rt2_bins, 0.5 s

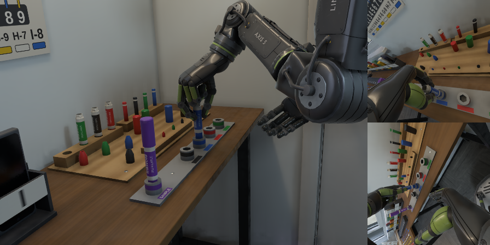R 232 113 831, -6 100 8, 61 10 -79, 96, tips 15 -12 123, 21 106 124, 4 106 125, -13 107 122, -28 104 102. L 359 243 827, 0 0 -100, -54 -84 0, 9, tips 15 -33 124, 24 -58 125, 6 -57 125, -10 -43 56, -22 -42 51. Camera -160 775 1045, 70 -65 -30, -70 -71 -6

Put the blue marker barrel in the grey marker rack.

0 128 128 128 128 128 128 0 128 128 128 128 128 128 128 128 128 128 128 128 128 128 128 128 128 118 128 128 128 255 128 130 130 129 126 129 128 126 129 128 128 128 128 128 128
